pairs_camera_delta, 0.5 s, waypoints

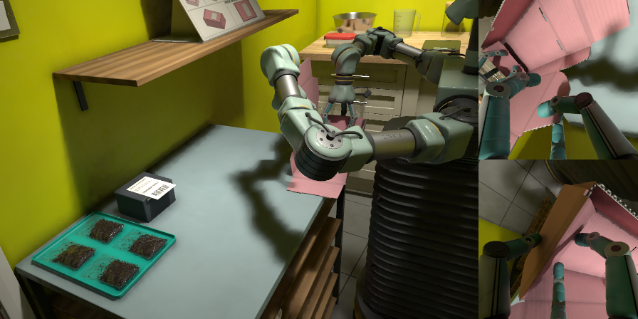R 356 -117 1336, 0 95 31, -43 28 -86, 54, tips 0 -35 146, 30 18 146, -30 18 146. L 162 -103 1098, 27 56 78, -34 82 -47, 49, tips 0 -22 117, 31 -19 146, -34 -20 148. Base. Camera 1413, -8 -88 -48

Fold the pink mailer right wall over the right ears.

R: position x=+0 y=+0 z=+0 rotation rx=+0.1 ry=+0.1 rz=-0.1 grip=-34 thumb thumb_x=+0 thumb_y=+14 thumb_z=-3 index index_x=-14 index_y=-8 index_z=-3 middle middle_x=+14 middle_y=-10 middle_z=-4 | L: position x=+1 y=-1 z=+1 thumb thumb_x=+0 thumb_y=+0 thumb_z=-1 index index_x=+0 index_y=+0 index_z=+0 middle middle_x=+1 middle_y=+1 middle_z=-1 | base forward=+0 left=+0 turn_left=+0.0
